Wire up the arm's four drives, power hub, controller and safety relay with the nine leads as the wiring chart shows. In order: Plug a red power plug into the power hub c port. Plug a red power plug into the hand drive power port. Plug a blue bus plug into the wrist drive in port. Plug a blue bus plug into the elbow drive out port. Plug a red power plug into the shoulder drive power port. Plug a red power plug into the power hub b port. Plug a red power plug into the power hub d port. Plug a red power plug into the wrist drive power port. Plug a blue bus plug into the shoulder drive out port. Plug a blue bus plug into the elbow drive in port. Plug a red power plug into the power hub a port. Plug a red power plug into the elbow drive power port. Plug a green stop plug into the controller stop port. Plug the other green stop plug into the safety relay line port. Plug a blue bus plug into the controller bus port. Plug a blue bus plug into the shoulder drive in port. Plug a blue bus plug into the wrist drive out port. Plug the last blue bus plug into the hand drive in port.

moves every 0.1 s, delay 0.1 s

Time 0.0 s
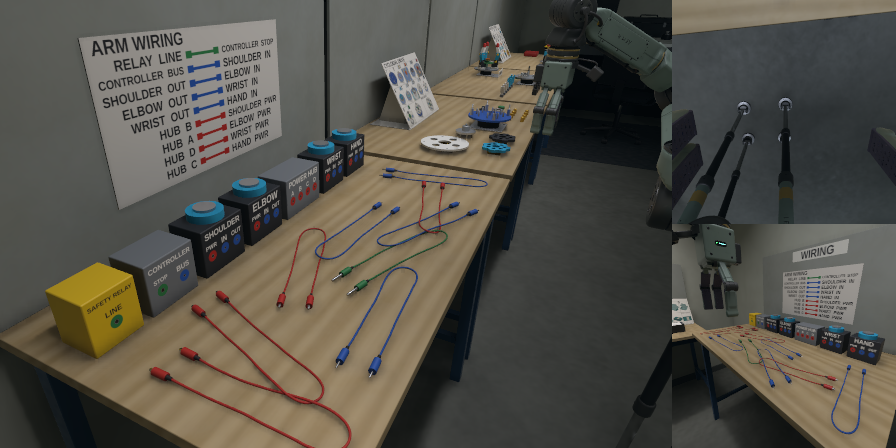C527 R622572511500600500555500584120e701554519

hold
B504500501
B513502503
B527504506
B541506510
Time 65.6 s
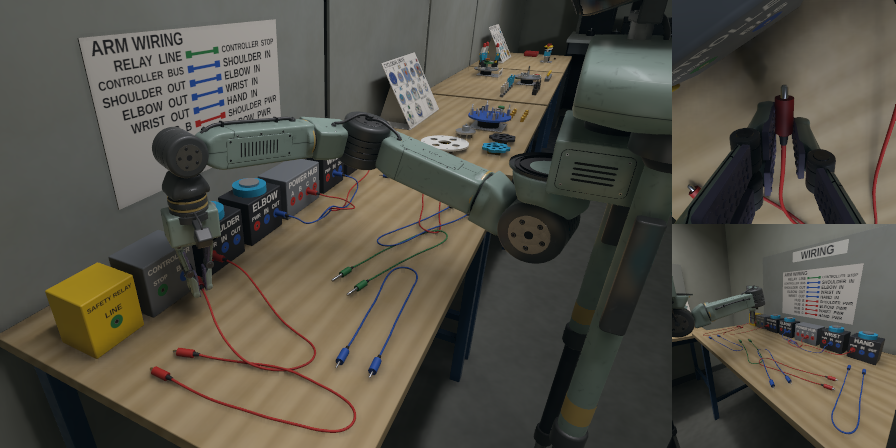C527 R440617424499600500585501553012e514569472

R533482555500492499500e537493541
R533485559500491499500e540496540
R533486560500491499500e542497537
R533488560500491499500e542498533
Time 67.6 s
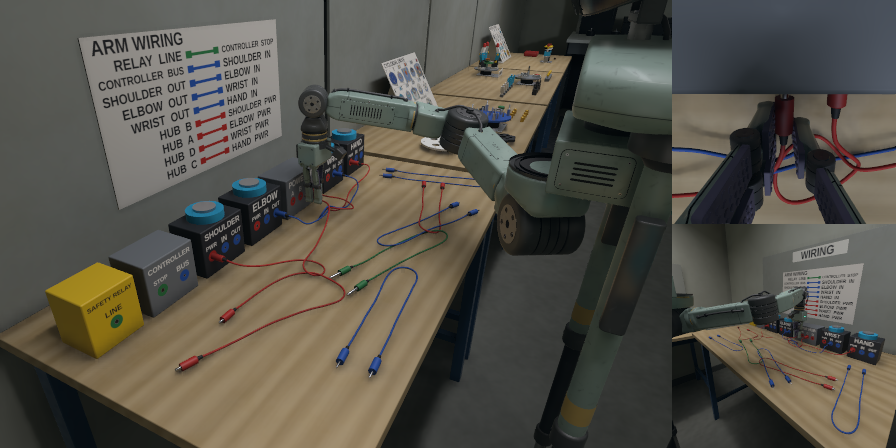C527 R486623528501600500546500589012e575575513

hold
hold
R498501501500498501500
R497501503500497501500
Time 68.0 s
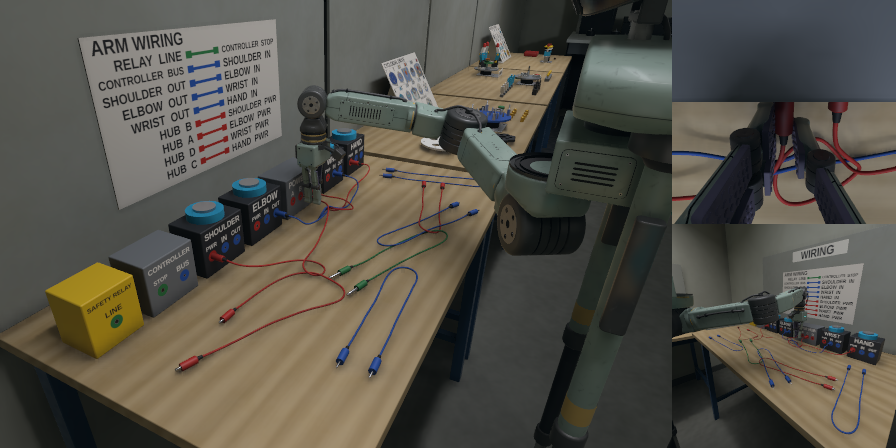C527 R486623528500600500546500589012e574575513

R495501503
R494500503500499500500
R494500503
R494500504
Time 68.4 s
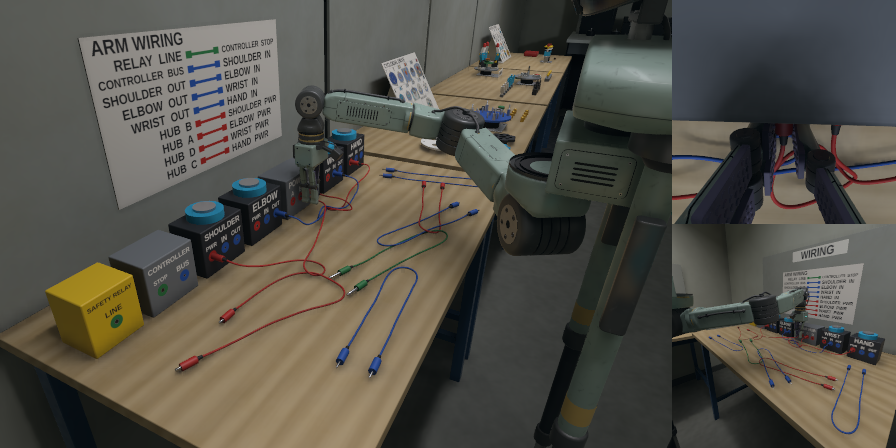C527 R484623529500600500544500590012e572576513

R493500504
R493500504
R492500504501500502500
R492500504
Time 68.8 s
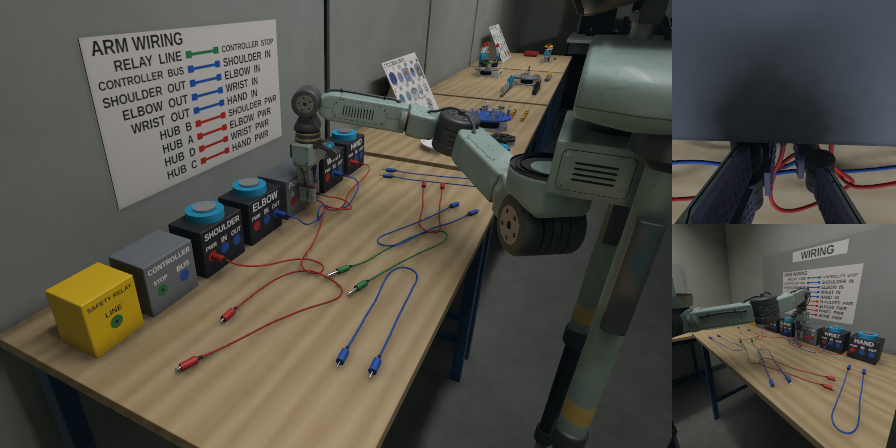C527 R482623530500600499544500590012e570576513

hold
hold
R498500502
R501500501501500501500
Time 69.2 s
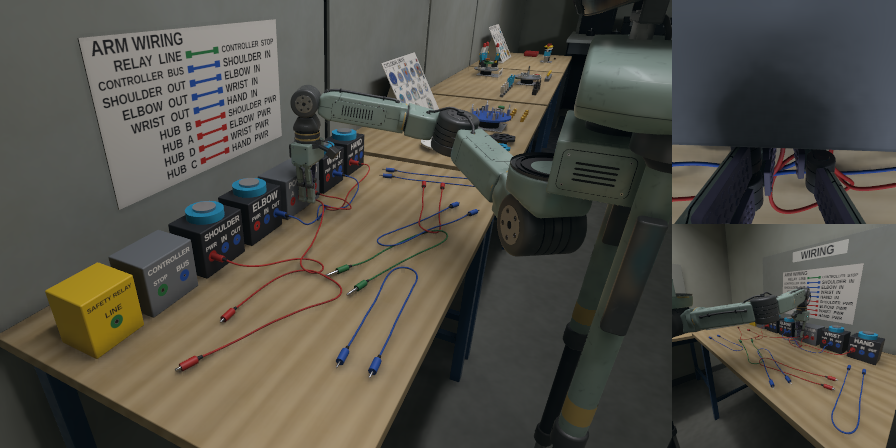C527 R482623530500600499543500590012e569576512

hold
R501500500
Re501496500
hold
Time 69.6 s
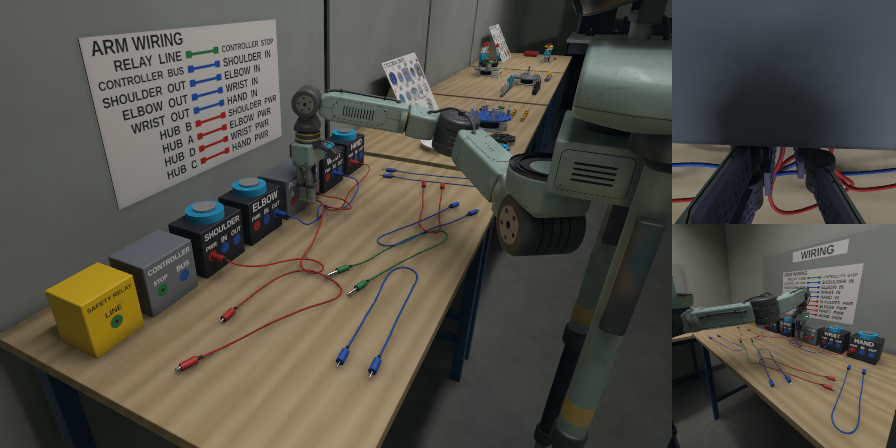C527 R482623530500600500543500590012e570576513

hold
R501500501500500500518
hold
hold
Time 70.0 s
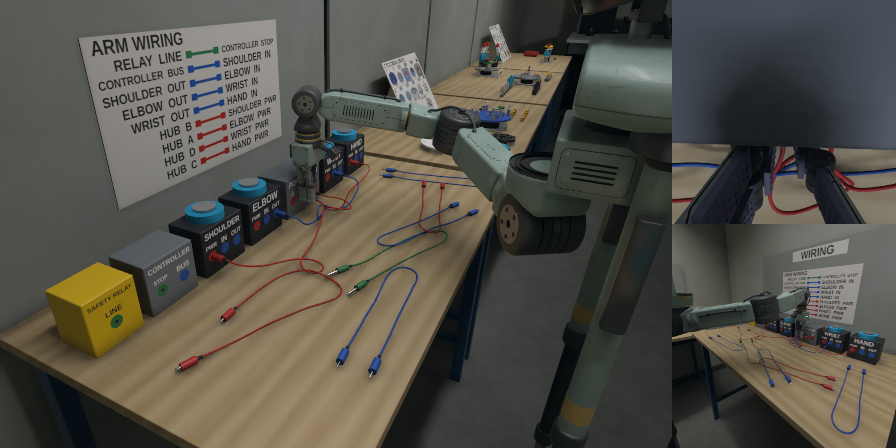C527 R482623530500600500543500590014e570575513

hold
hold
hold
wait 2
R505492496
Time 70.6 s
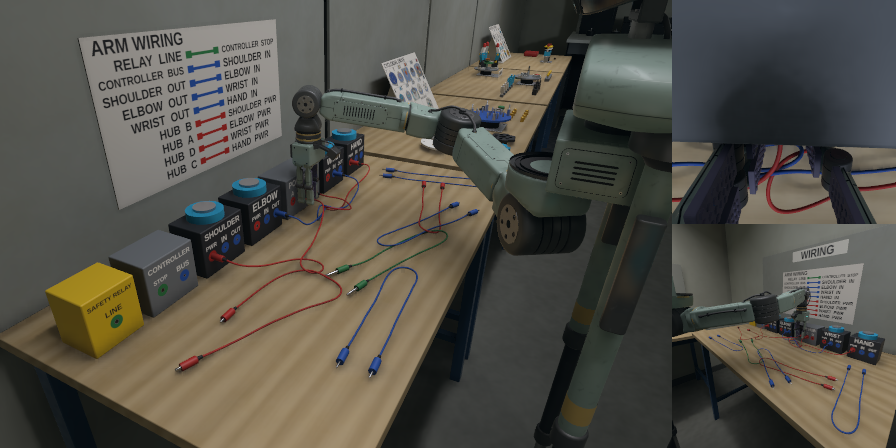C527 R482623530500600500543500590030e570575513

R510484490500498500500
R512476475500492500500
R507475458500485500500e508487499
R494483443500477499500e495490497
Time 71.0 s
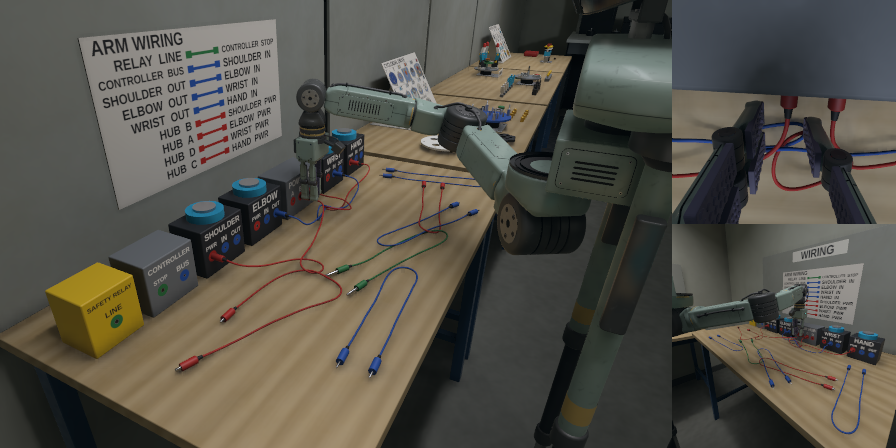C527 R486618525499600500539500592030e574573513

R481494435500472499500e480495495
R475500434499469499500e470500494
R474500435499468500500e467499492
R476501437499469500500
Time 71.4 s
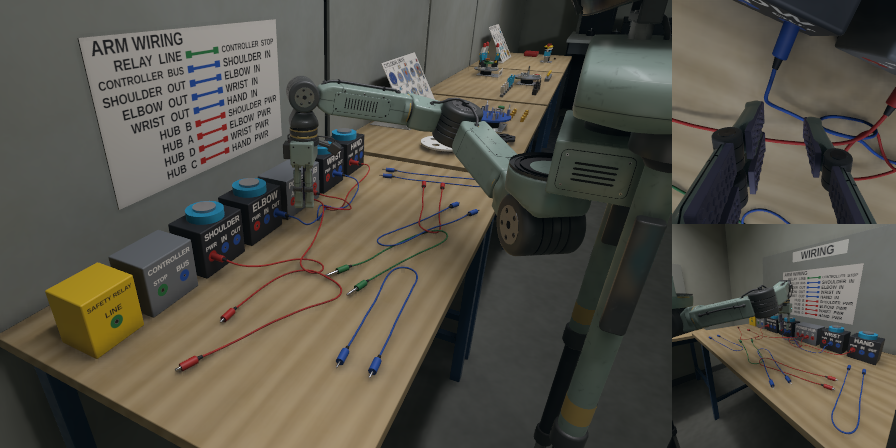C527 R480613501500600501503499600030e568570511

R476503437500469500500
R476503437500469500500e461502486
R477501436499469500500e459500482
R478501434499469500500e458501479
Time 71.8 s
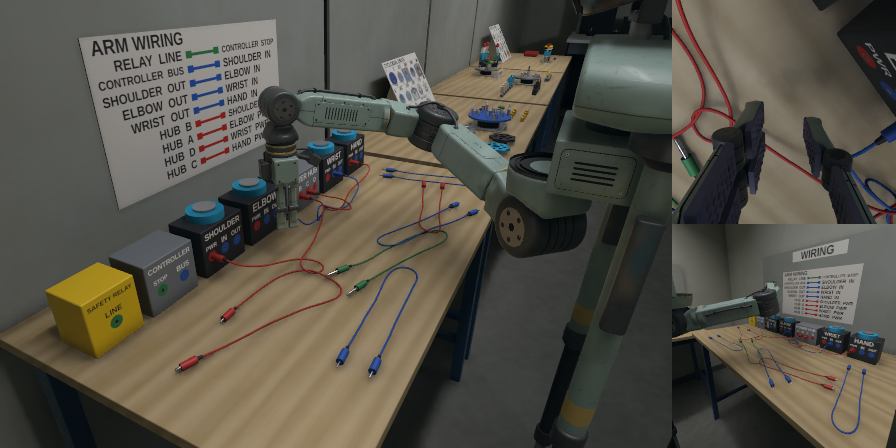C527 R470614475500600501459499591030e553571506

R478502435500470500500e457501475
R477503436500471500500e458501472
R477504435499472500500e457503468
R478508438499478501500e460505467
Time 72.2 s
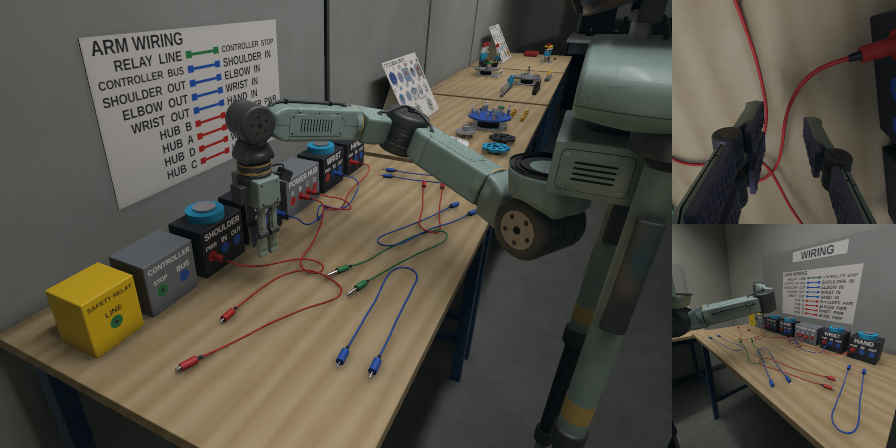C527 R461615447500600501424500565030e535571496

R480512443500484501500e466504468
R485511457500492501500
R490507473
R495503488
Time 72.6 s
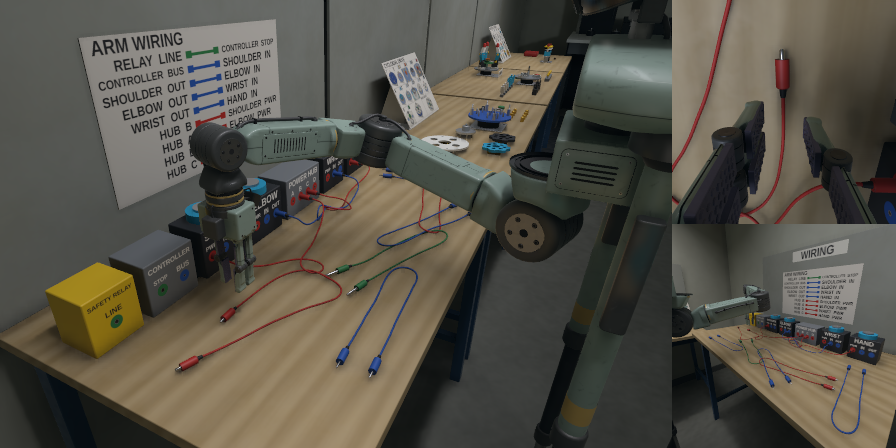C527 R453619424500600501410500544030e520572482

hold
hold
hold
hold
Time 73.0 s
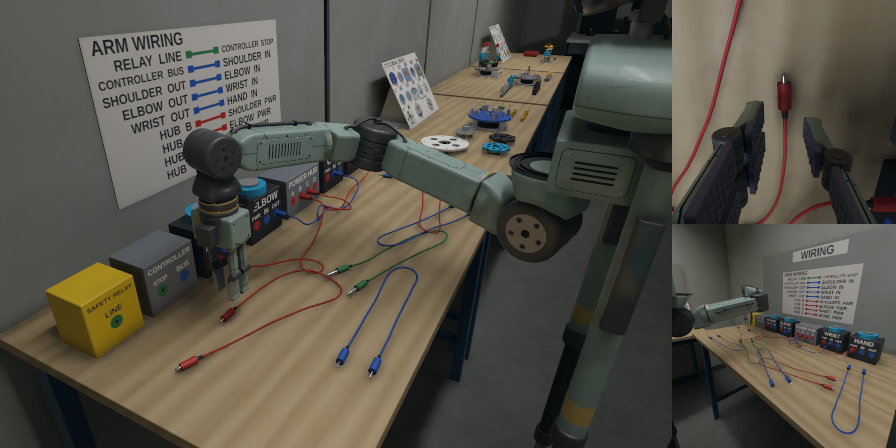C527 R452619421500600500411500545030e518573480

hold
R500500501
hold
hold
hold
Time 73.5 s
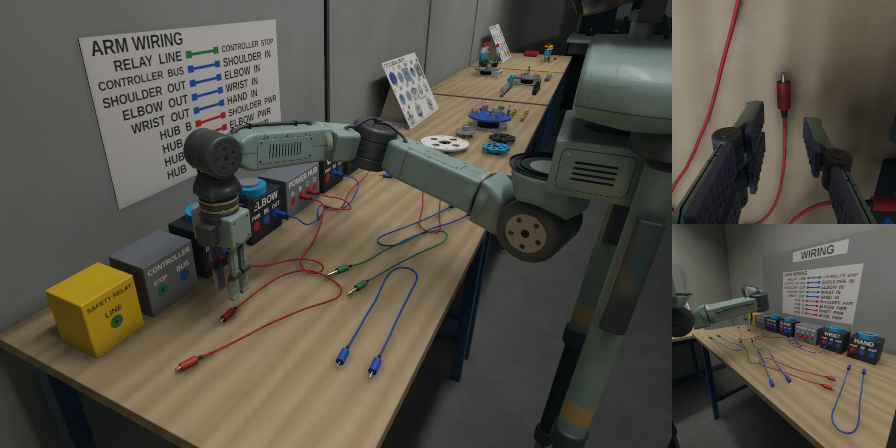C527 R452619421500600500411500545030e518573481

R500508500500499500500
R500517501
R500526501500498499500
R500529500
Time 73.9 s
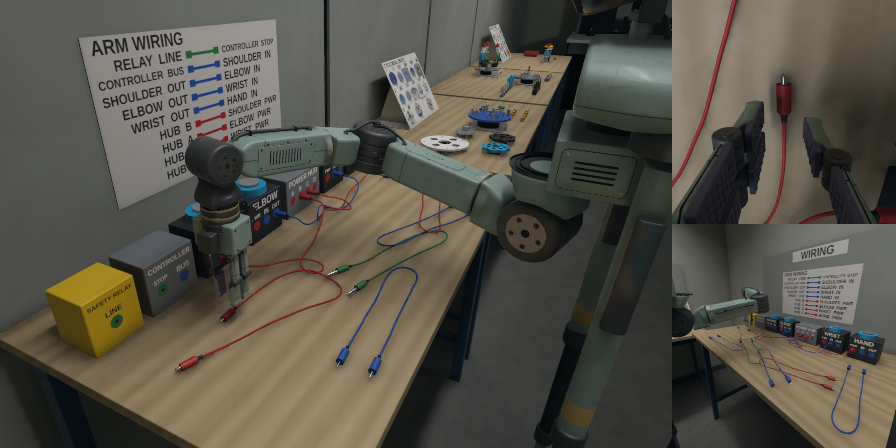C527 R452624421500600500410500544030e518575481

R500524499500499500500e500510502
R500516500500499500500
R500506500
hold
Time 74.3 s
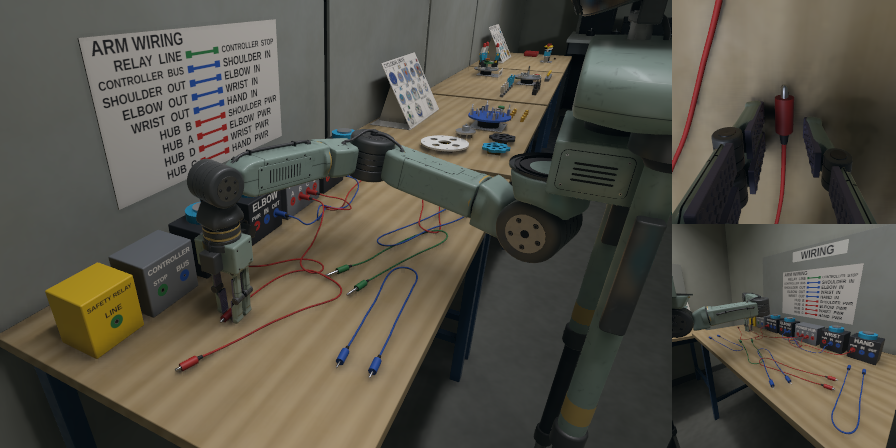C527 R452633421500600500409500542030e518580482

hold
R500501500500500500470
hold
hold
hold
